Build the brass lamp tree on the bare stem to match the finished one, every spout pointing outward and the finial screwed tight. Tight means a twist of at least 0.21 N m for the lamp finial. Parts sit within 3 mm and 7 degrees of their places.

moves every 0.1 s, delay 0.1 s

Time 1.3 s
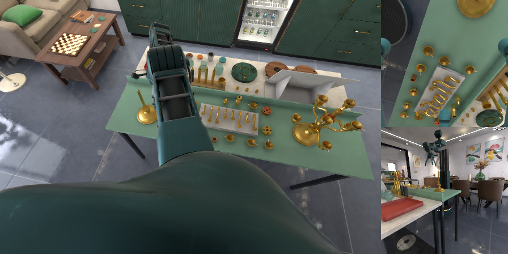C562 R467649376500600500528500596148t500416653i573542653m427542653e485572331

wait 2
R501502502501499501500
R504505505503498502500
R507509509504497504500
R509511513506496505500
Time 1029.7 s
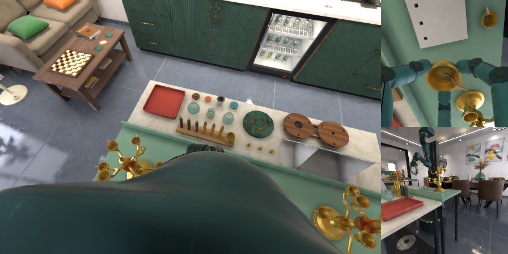C562 R517679296496600491416492446040t500471652i523513652m474515652e502643229

R471490508501484502500i485493494m517491493
R472490506501484502500i485493494m517491493
R473491504500484502500i485494494m517491493
R473491502501484501500i485494494m517491493
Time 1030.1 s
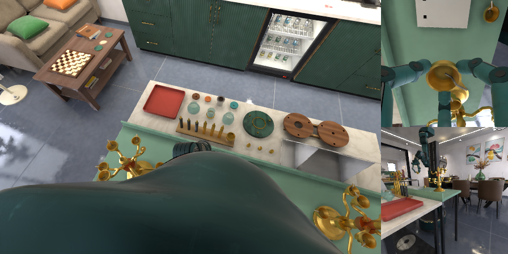C562 R505675299497600491431492428040t500471652i523513652m474515652e506643231

R473492502501484501500i485494494m517491493
R472492500501484502500i485494494m517491493
R472492499500484502500i485494494m517491493
R472492499500484502500i485494494m517491493
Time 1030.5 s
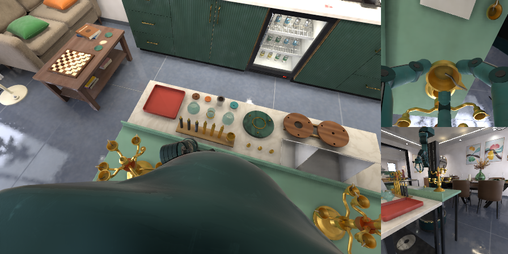C562 R494672299497600492450492414040t500471652i523513652m474515652e508644234

R472492499500484501500i485494494m517491493
R472492498501484501500i485494494m517492493
R472493496501484502500i485494494m517492493
R472493495501484502500i485494494m517492493
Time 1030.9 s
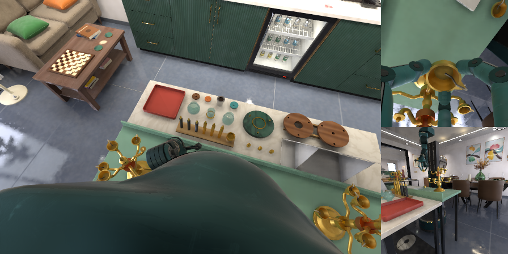C562 R482669298499600492471492405040t500471652i523513652m474515652e509644238

R473493495501484502500i484494494m517492493
R473494494500484502500i484494494m517492493
R473494493500484502500i485494494m517492493
R473494493501484501500i485494494m517492493
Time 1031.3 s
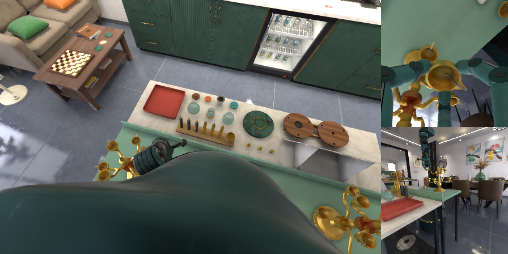C562 R471666296498600493494493400040t500471652i523513652m474515652e508645242

R474493492501484501500i484494494m517492493
R475493491501484502500i484494494m517492493
R477493490501484502500i484494494m518492493
R477493490501484502500i484495494m518492493
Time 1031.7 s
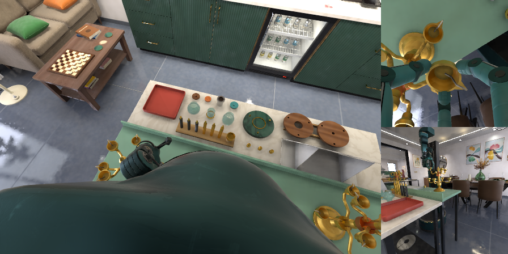C562 R460664293498600494517495402040t500471652i523513652m474515652e506645246

R477493489501484502500i484495493m518492493
R478494488501484502500i484495493m518492493
R479495487502484502500i484495494m518492493
R481497487502484502500i484495494m518492493
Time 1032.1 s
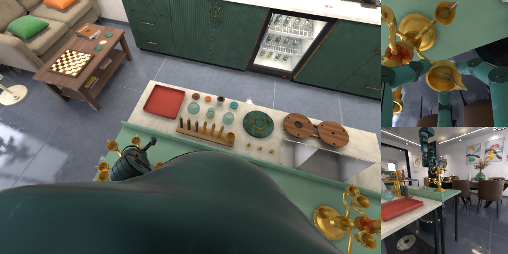C562 R451662288498600496539497408040t500471652i523513652m474515652e504645248

R483498488502485501500i484495494m518492493
R486500489502486501500i484495494m518492493
R490502490502487500500i484495494m518492493
R494505492501488499500i484495494m518492493
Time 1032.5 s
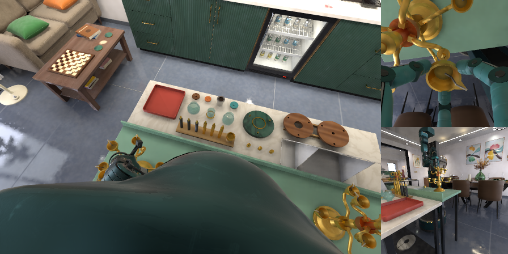C562 R444661283497600499558501418040t500471652i523513652m474515652e503645248

R496506494501491499500i484495494m518492493
R498508497501495499500i484495494m518492493
R500510499500498500500i484495494m518492493
R501507500i484495494m518492493
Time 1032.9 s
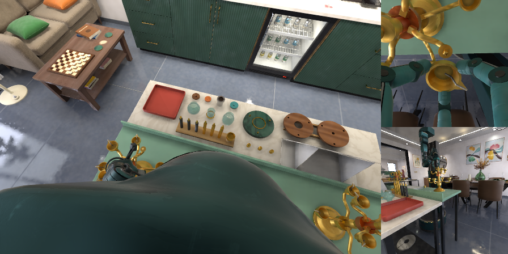C562 R443664281499600500567501425040t500471652i523513652m474515652e504645248

Ri484495494m518492493
Ri484495494m518492493
Ri484495494m518492493
Ri484495494m518492493
Ri484496494m518492493
Ri484496494m518492493
Ri484496494m518492493
R500500500i484496494m518492493
R501500501i484496494m518492493
R502500502i484496494m518492493
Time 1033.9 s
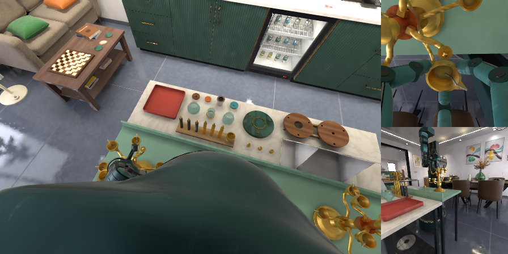C562 R443666281498600500567501426040t500471652i523513652m474515652e506645247

R503501504i484496494m518492493
R503502505501501500500i484496494m518492493
R503502505i484496494m518492493
R503502505i484496494m518492493
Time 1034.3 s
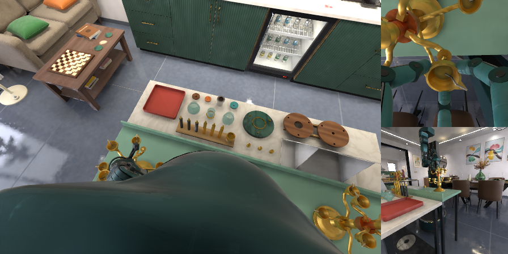C562 R444666283498600500566501425040t500471652i523513652m474515652e507645246

R502503504i484496494m518492493
R501503503i484496494m518492493
Ri484496494m518492493
Ri484496494m518492493
